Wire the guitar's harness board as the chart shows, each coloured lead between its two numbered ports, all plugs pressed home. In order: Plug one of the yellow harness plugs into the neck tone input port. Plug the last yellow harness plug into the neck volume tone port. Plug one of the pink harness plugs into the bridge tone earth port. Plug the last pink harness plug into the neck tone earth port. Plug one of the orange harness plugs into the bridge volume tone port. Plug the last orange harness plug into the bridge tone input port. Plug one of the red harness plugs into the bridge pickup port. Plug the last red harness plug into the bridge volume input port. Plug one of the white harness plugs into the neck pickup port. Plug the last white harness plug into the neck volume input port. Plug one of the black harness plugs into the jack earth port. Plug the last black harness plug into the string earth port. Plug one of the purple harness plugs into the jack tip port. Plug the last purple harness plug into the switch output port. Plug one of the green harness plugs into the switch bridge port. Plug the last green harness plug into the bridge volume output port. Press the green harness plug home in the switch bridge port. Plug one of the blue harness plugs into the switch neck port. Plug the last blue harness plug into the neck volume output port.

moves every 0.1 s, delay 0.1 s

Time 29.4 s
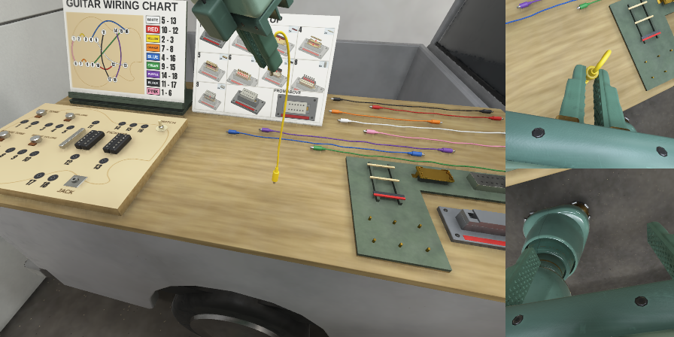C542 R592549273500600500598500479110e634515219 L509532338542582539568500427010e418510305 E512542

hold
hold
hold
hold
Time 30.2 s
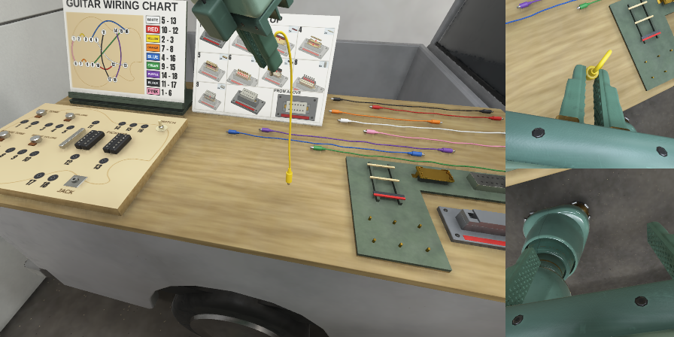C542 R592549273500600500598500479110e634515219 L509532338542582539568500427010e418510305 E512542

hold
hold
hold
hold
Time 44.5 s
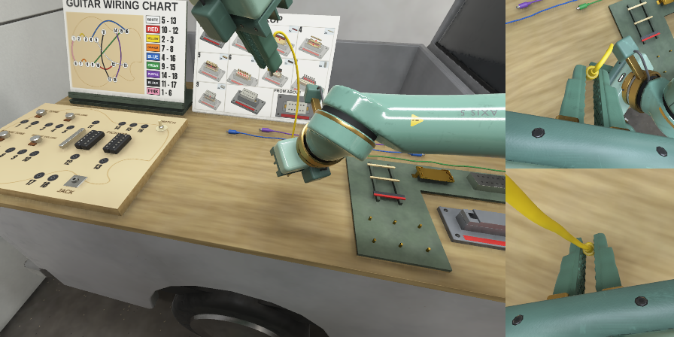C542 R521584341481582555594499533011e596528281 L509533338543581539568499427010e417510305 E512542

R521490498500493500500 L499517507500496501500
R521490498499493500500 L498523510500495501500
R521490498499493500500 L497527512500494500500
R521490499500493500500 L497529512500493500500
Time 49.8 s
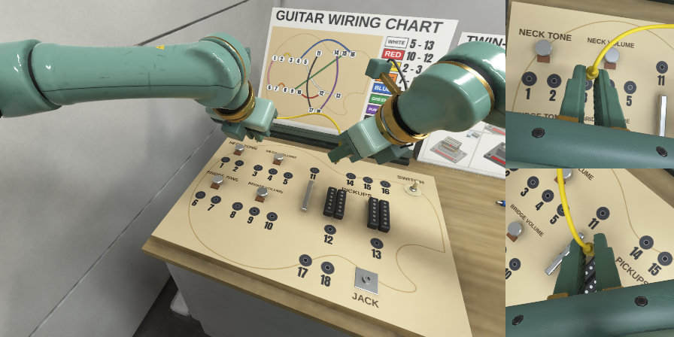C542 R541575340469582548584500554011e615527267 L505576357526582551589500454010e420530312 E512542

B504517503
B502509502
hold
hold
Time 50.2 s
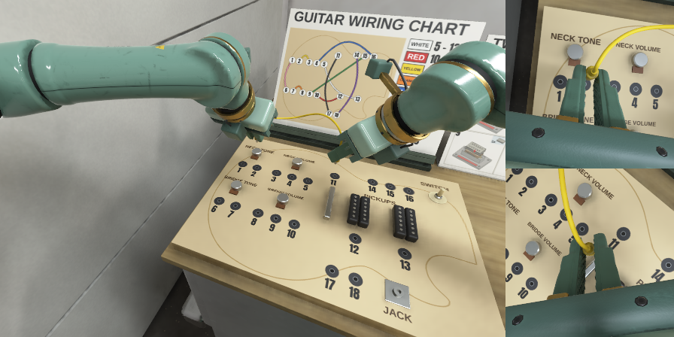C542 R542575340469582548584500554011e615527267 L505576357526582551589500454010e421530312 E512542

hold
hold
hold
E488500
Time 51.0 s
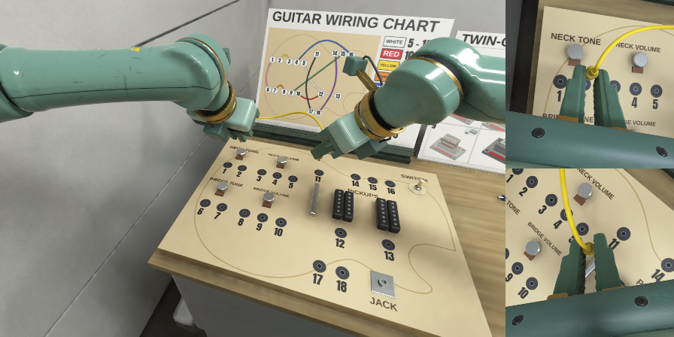C542 R531575343464582545579500562011e610527278 L493576357521582554593500463010e413530304 E507542

hold
hold
hold
hold
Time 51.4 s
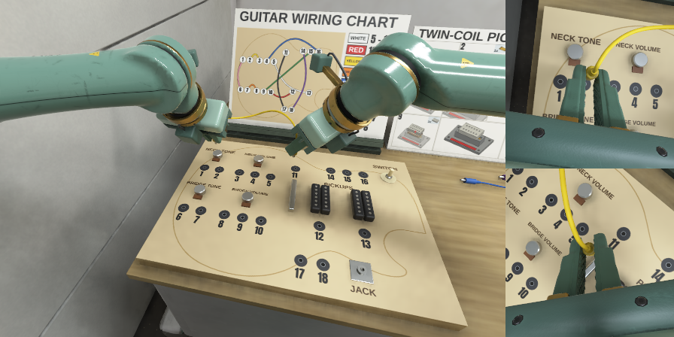C542 R522575345461582542573500568011e606527286 L483576356517582555596500470010e407530297 E502542

hold
L500501499
L500504499
L500507499
L500510498
L501514497
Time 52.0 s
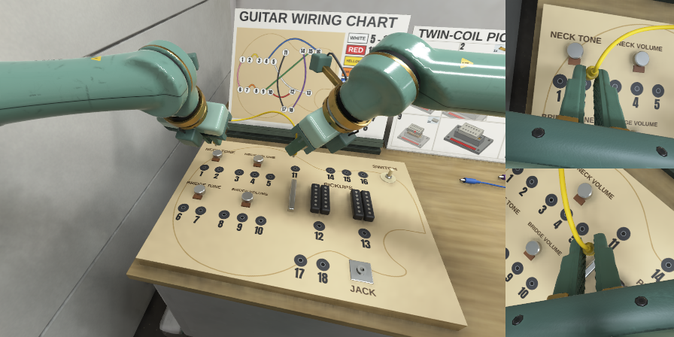C542 R522575345461582542573500568011e606527286 L483578356517582555596500470010e407531297 E502542

L501517497
L500518498
L500517498
L500515498
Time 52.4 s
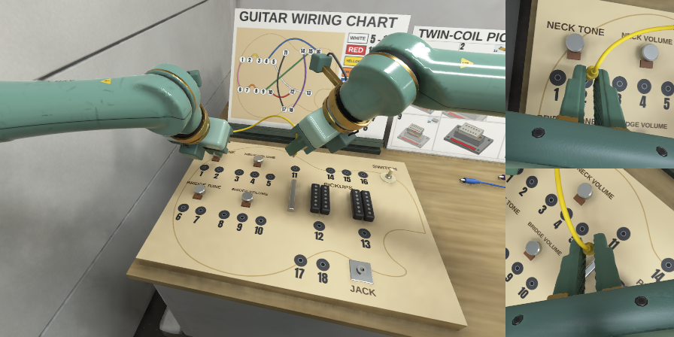C542 R522575345461582542573500568011e606527286 L483585355517582555596500470010e407535297 E502542

L500512498
L500509498
L500505499
hold
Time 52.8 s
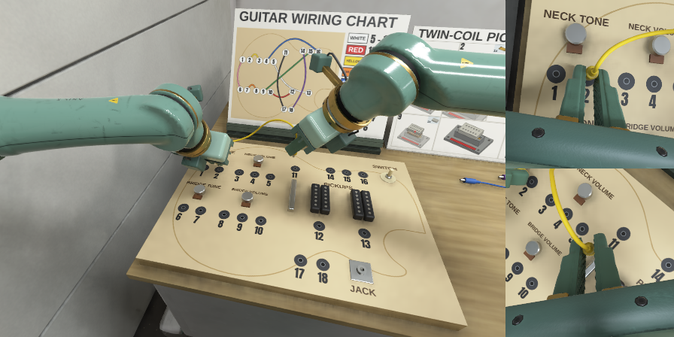C542 R522575345461582542573500568011e606527286 L483591355517582555596500470010e407538297 E502542

hold
hold
L500501499
L500502499
L500502499
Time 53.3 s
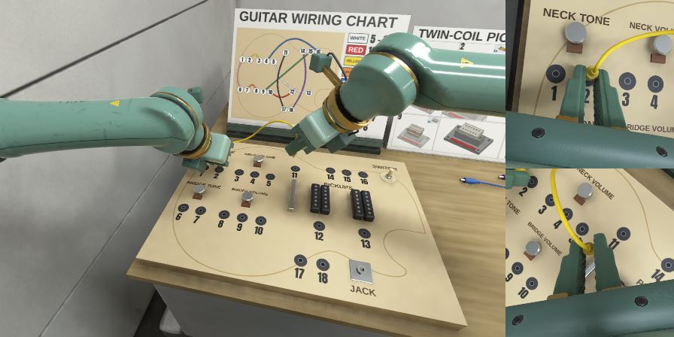C542 R522575345461582542573500568011e606527286 L483592355517582555596500470010e407539297 E502542

L500502499
L500503499
L500503499
L500503499
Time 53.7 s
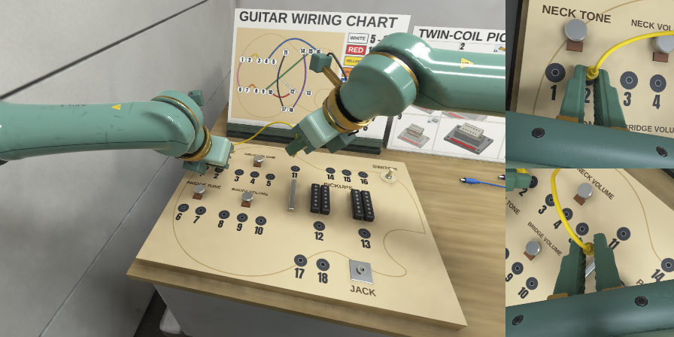C542 R522575345461582542573500568011e606527286 L483593354517582555596500470010e407540297 E502542

L500503499
L500503499
L500503500
hold
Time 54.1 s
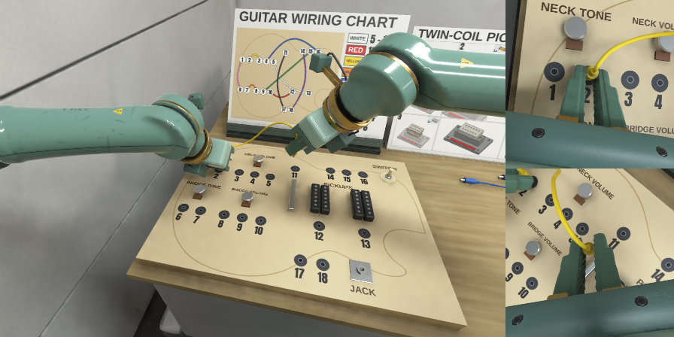C542 R522575345461582542573500568011e606527286 L483594354517581556596500470010e407540298 E502542

hold
L500503499
L500504499
L500506499
L500506499
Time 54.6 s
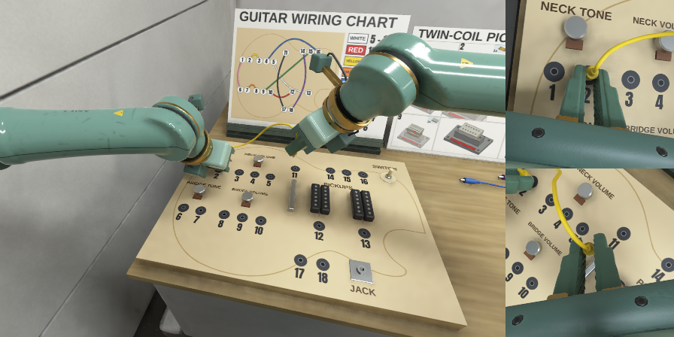C542 R522575345461582542573500568011e606527286 L483594355517581556596500470010e407541298 E502542

L500507499
L500508499
L500508499
L500506499
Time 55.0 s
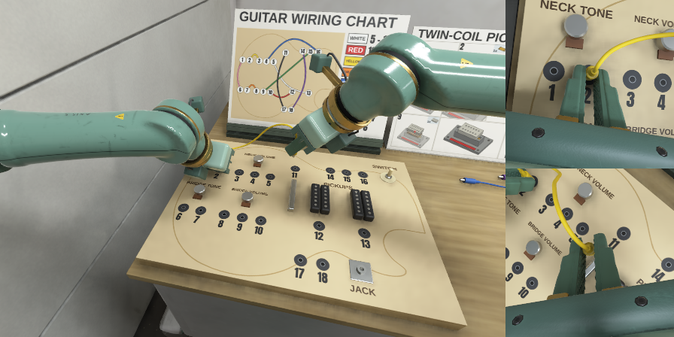C542 R522575345461582542573500568011e606527286 L483596355517581556596500471010e407542298 E502542

hold
L500506499
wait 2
L500505499
L500503499
L500502499
L500500499
L500499499
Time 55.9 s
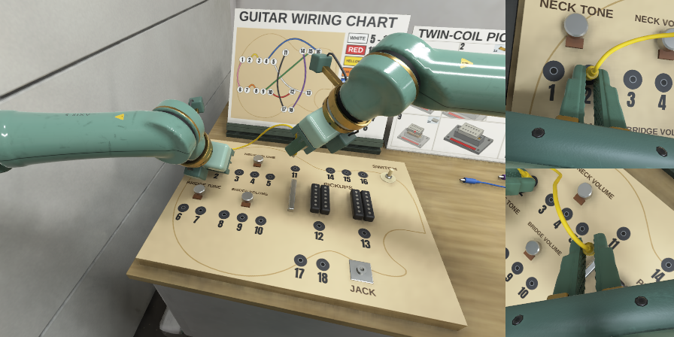C542 R522575345461582542573500568011e606527286 L483596354517581556596500470010e407542297 E502542

hold
hold
L500498499
L500497499
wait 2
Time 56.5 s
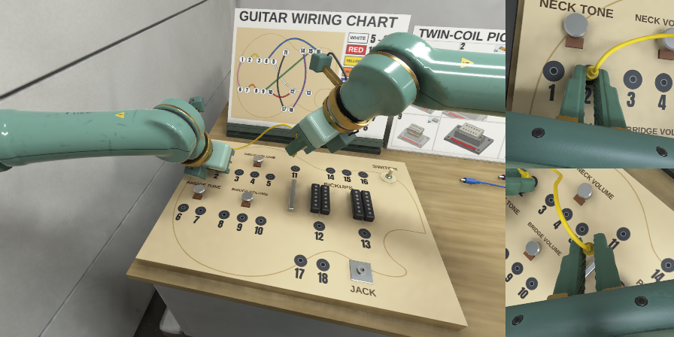C542 R522575345461582542573500568011e606527286 L483596354517582555596500470010e407541297 E502542

L500498499
L500499499500499500514
L500500499500499500512
L500500499500500500500
hold
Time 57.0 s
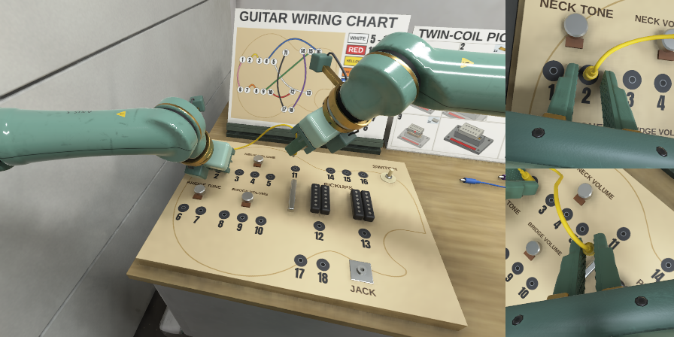C542 R522575345461582542573500568011e606527286 L483596354517582555596500471022e407541298 E502542

hold
hold
L499498498
L499495497
L498491494
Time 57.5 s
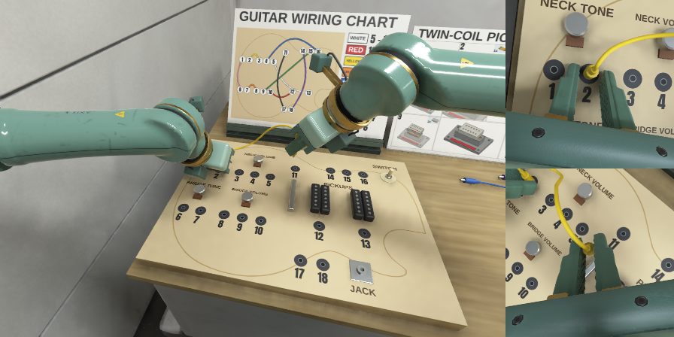C542 R522575345461582542573500568011e606527286 L483595354517582555596500471022e407541298 E502542

L497488492
L496483490
L495479488500501500505
L493475488500502500500
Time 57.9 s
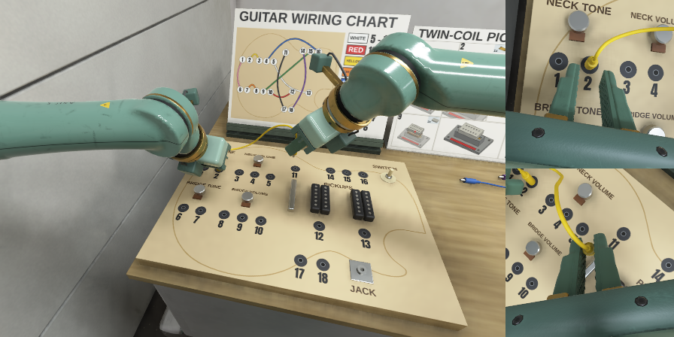C542 R522575345461582542573500568011e606527286 L481589350517582555596500471023e405538296 E502542

L492471488500502500500
L491467489500503500500e487479489
L490464489500504500500
L488462490500505500500
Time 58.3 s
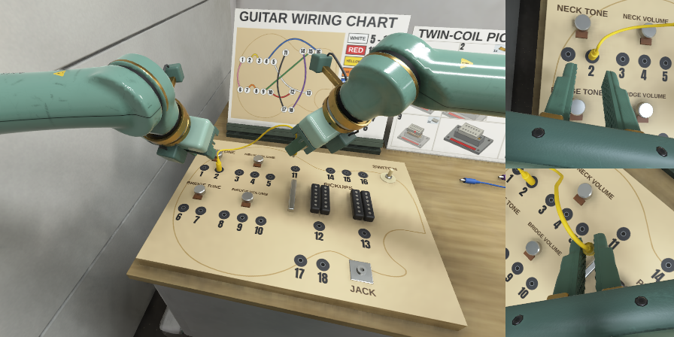C542 R522575345461582542573500568011e606527286 L478577346519581555594500467027e399531292 E502542

L487461491499506500504
L487461492499505500500
L488463492500505500500
L490468493500504500500
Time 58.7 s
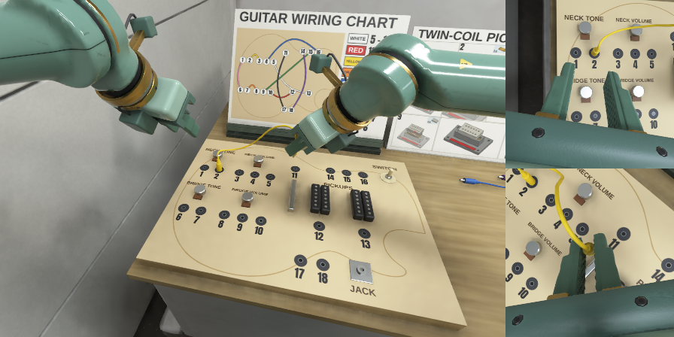C542 R522575345461582542573500568011e606527286 L472560342524582553591499459031e393524286 E502542

L491474495500503500500
L494482496500502501500
L496488497500502501505
L499494498500501500500
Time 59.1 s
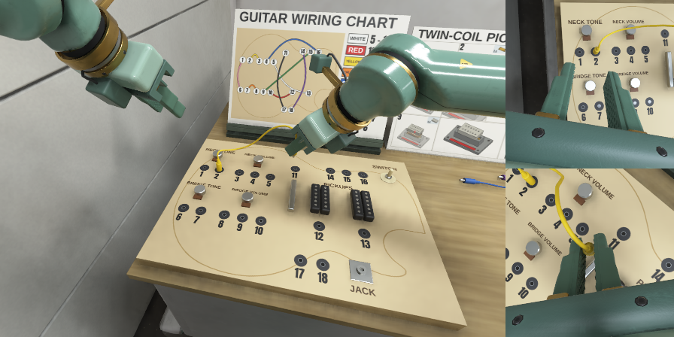C542 R522575345461582542573500568011e606527286 L469550340526582552589500455031e390520282 E502542

L500498499500500500497
hold
hold
hold
hold
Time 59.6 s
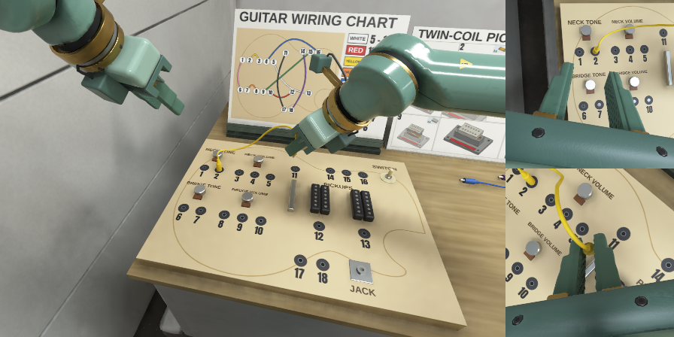C542 R522575345461582542573500568011e606527286 L469549340526582551589500455033e390520282 E502542

R498500502500501500500
R495501505500503500500
R491502508500506500500
R488503512500509500500
R484505517500511500500
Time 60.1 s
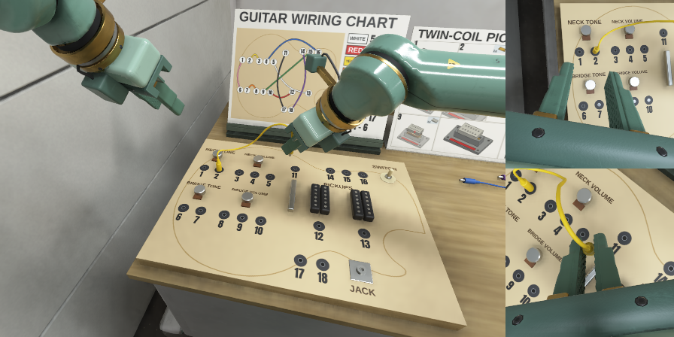C542 R520576347463582544577500564011e603527288 L469549340526582551589500455033e390520282 E502542

R481505521501513500500
R480505522501515500500
R479505522501515500500
R478506522501515500500
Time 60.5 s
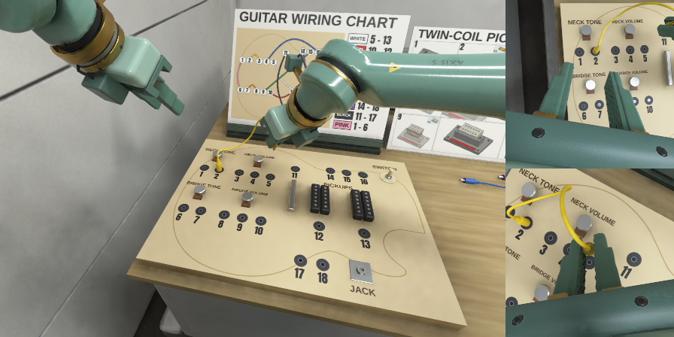C542 R512579356472582550587500549011e591527294 L469549340526582551589500455033e390520282 E502542

R479506520500515500500
R481506514500514500500
R483507508501512500500
R486508500501510500500
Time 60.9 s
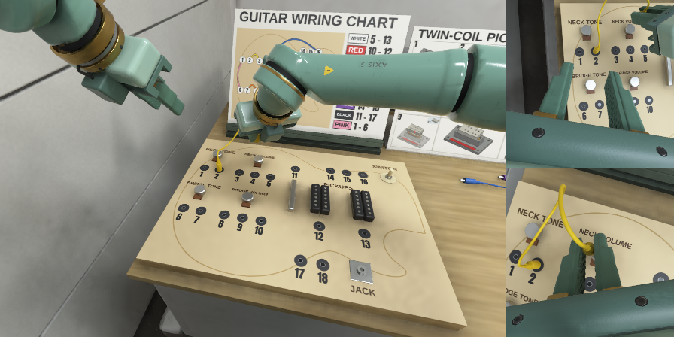C542 R503582364484582554596500529011e575528299 L469549340526582551589500455033e390520282 E502542

R489508493501508500500
R492508488500507500500
R493509484500506500500
R493510482500506500500
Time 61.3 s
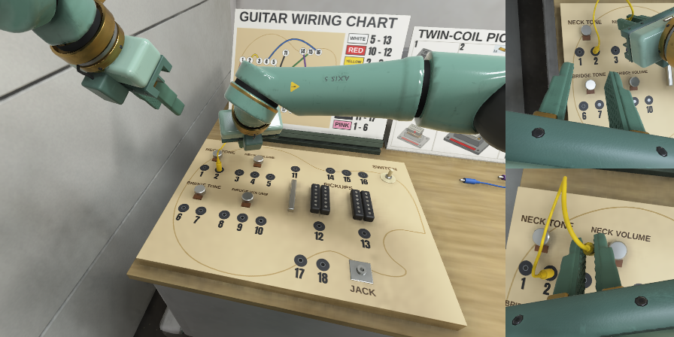C542 R498585362491582557599500516011e567528300 L469549340526582551589500455033e390520282 E502542

R494510482500505500500
R495508484500504500500
R496507488500504500500
R497504492
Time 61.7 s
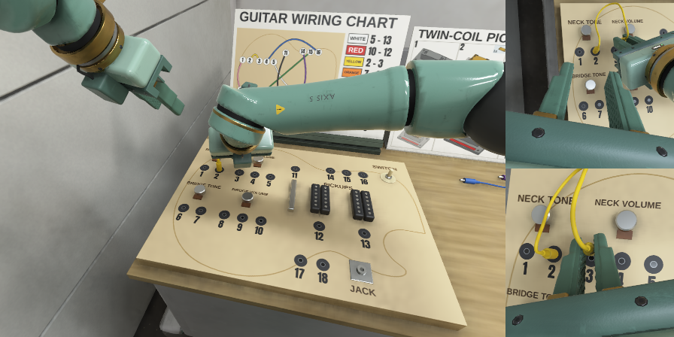C542 R496590355495582558600500508011e565528300 L469549340526582551589500455033e390520282 E502542

R498503494499501500500
hold
R500500499500501500500
hold
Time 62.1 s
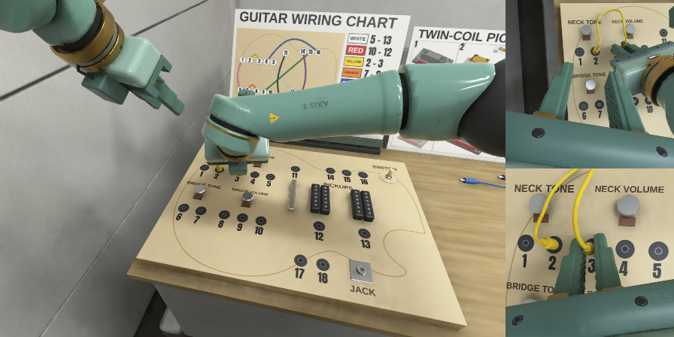C542 R495591353497582557600500505011e563529300 L469549340526582551589500455033e390520282 E502542

hold
R500500500
R500501501
R500502501
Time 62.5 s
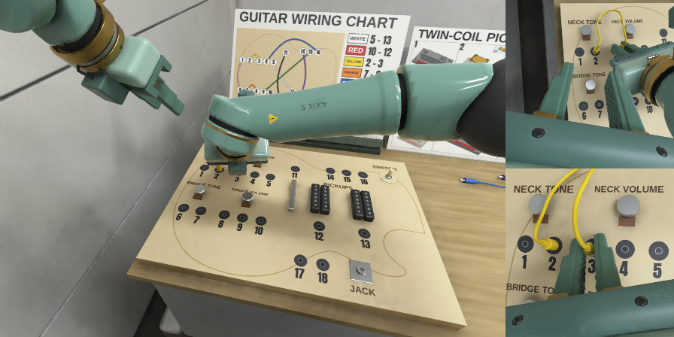C542 R495592353497582557600500505011e563529300 L469549340526582551589500455033e390520282 E502542

R500502501
R500502500
R500502499
R500503499
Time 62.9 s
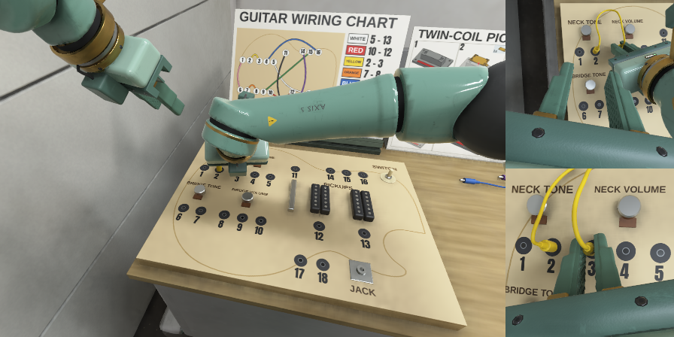C542 R495593353497582557600500505011e563529300 L469549340526582551589500455033e390520282 E502542

R500503500
R500503500
R500504498
R500504498
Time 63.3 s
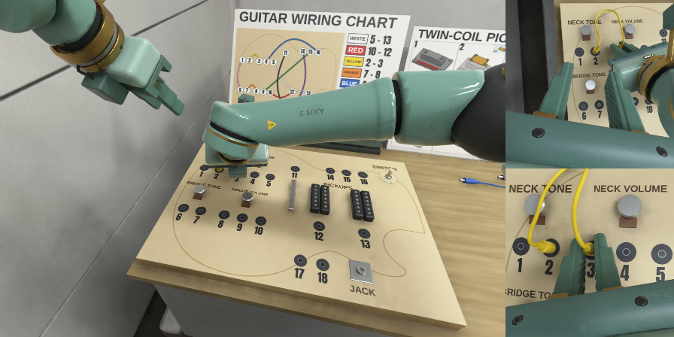C542 R495594354497582558600500505011e563530300 L469549340526582551589500455033e390520282 E502542

R500505498
R500506498
R500506498
R500507498
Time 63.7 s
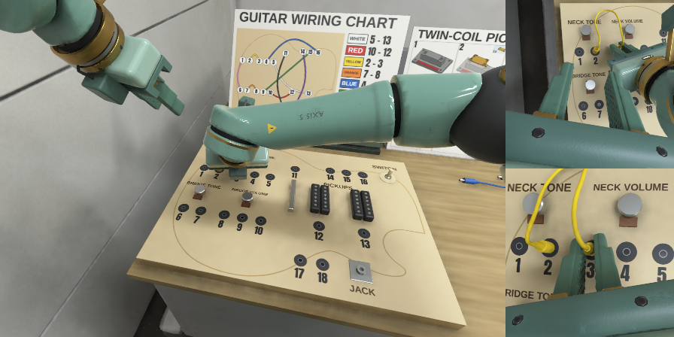C542 R495595354497581558600500505011e563531300 L469549340526582551589500455033e390520282 E502542

R500508498
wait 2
R500502498
R500501498
R500499498
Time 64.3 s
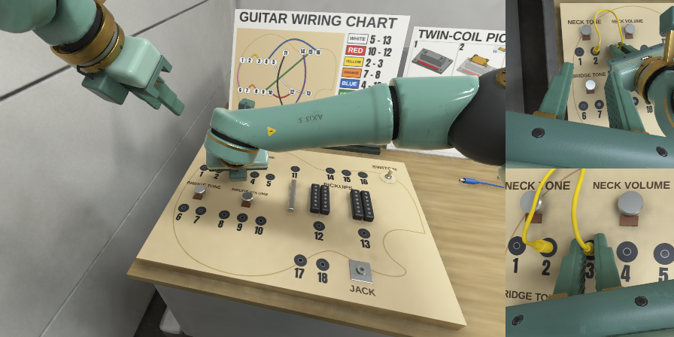C542 R495596354497581558600500505011e563531300 L469549340526582551589500455033e390520282 E502542

R500498498
R500497498
R500496498 L500499499
R500495498
hold
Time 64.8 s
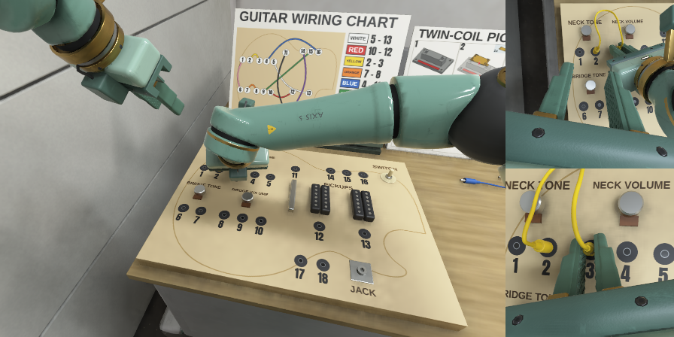C542 R495596353497582557600500505011e563531300 L469549340526582551589500455033e390520282 E502542

hold
R500497498
R500498498500500500515
R500499498500500500511
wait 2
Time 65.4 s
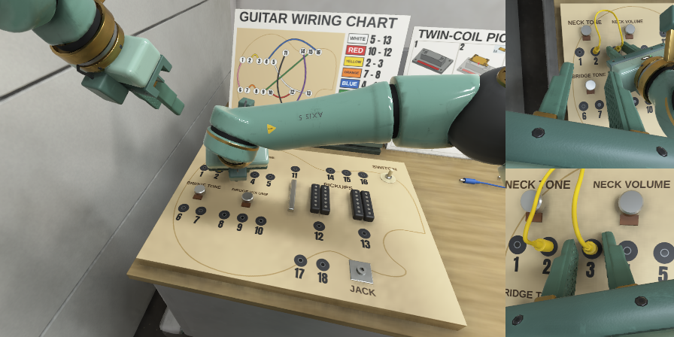C542 R495596353497582557600500505021e563531300 L469549340526582551589500455033e390520282 E502542

hold
hold
R500497498
R501494496
R501491493
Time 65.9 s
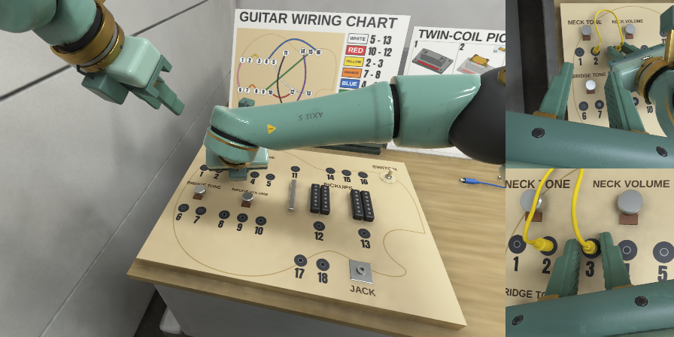C542 R495595353497582557600500505022e563531300 L469549340526582551589500455033e390520282 E502542

R501488490
R503483488
R506479486500500500504e511487497
R512477484
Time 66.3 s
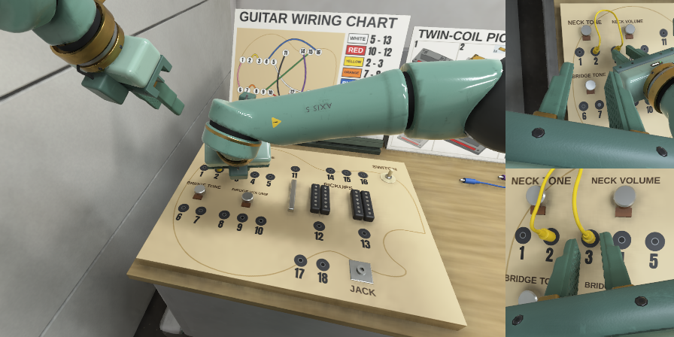C542 R495590349497582557600500505022e565527299 L469549340526582551589500455033e390520282 E502542

R518477483
R525477483
R531478483
R534478482
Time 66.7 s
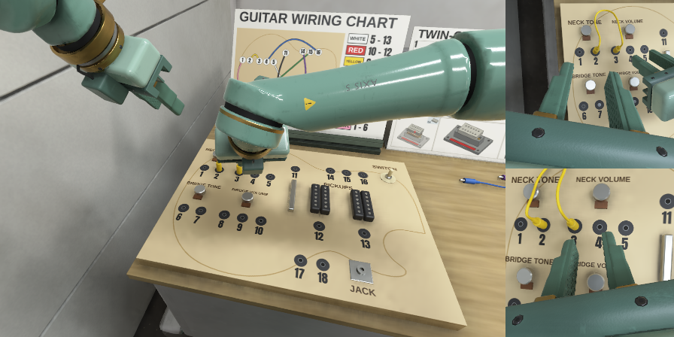C542 R503581343497582558600500505026e574519297 L469549340526582551589500455033e390520282 E502542

R535477481
R536477481500500499500
R536477482500500499504
R535478483
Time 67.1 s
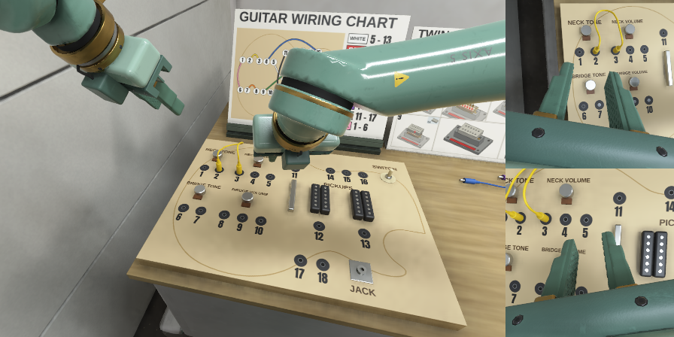C542 R518571335497582558600500505026e589512290 L469549340526582551589500455033e390520282 E502542

R533479483
R528482485
R523486489
R516490492
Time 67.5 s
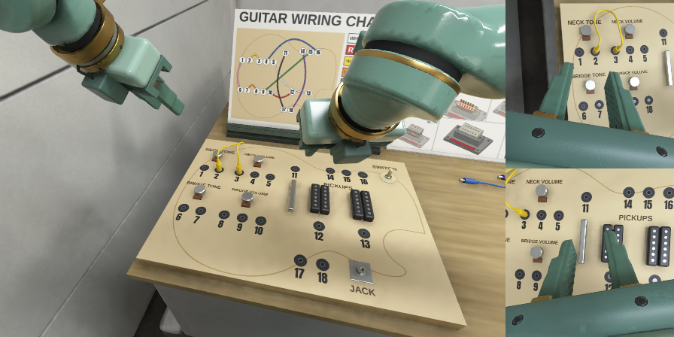C542 R531562328497581558600500505030e603508281 L469549340526582551589500455033e390520282 E502542

R510493495500500500503
R505496497
R502499499500500500494
hold
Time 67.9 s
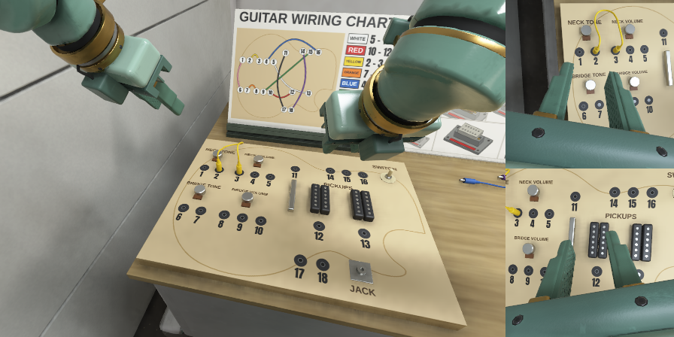C542 R536559325497581558600500505033e608508276 L469549340526582551589500455033e390520282 E502542

hold
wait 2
E492504
E469517
E436536
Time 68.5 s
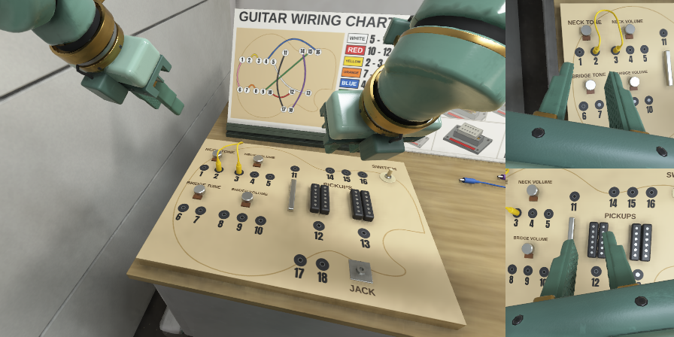C542 R536559326497582558600500506027e608508277 L468549340526582552589500455033e390520281 E502542

E404555
E381568
E373572
E382567
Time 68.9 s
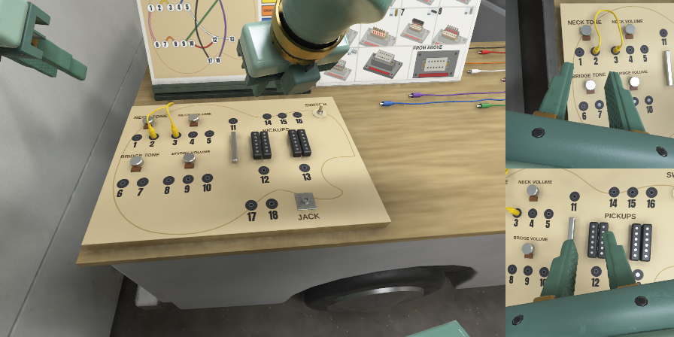C553 R501555333477582553592500539027e585504312 L433545324507582557599500488033e378516243 E482553

E407553
E443533
hold
hold
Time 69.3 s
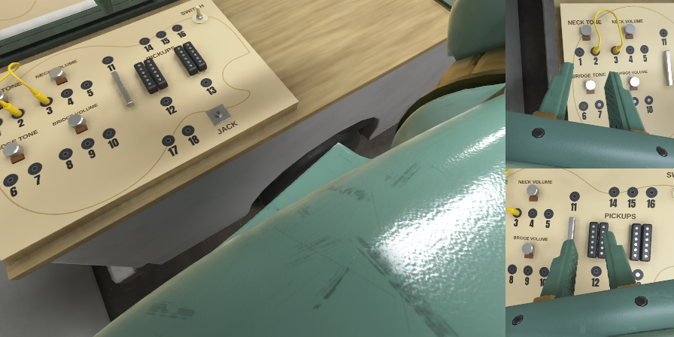C568 R457551327457582539567500574027e543499343 L400541290482582555595500531033e385511193 E457568

hold
hold
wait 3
B499499501
B498495502
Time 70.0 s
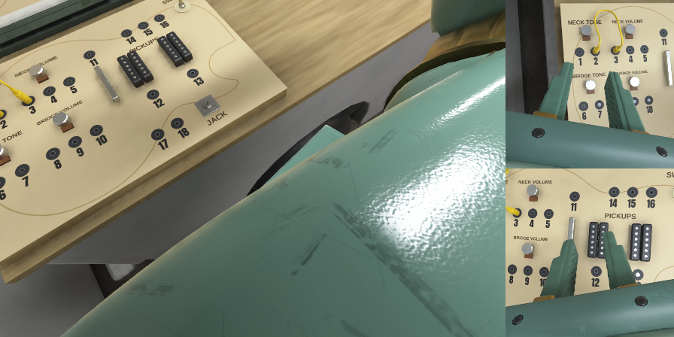C569 R454550326456582537564500577027e539499345 L398541286480582554594500534033e386511190 E455569

B497491503
B496488504
B495485505
B493481506
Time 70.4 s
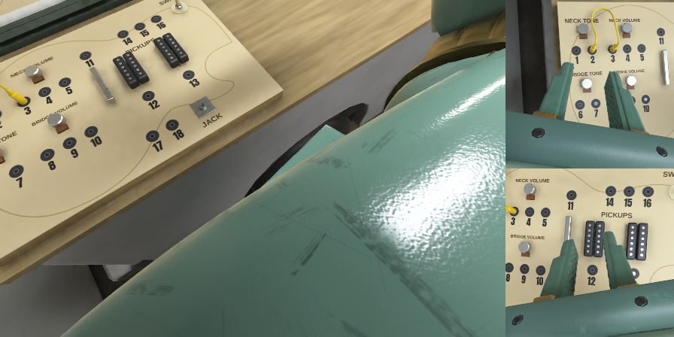C569 R454550326456582537564500577027e539499345 L398541286480582554594500534033e386511189 E455569

B491478507
B490475508
B490471509
B489468511
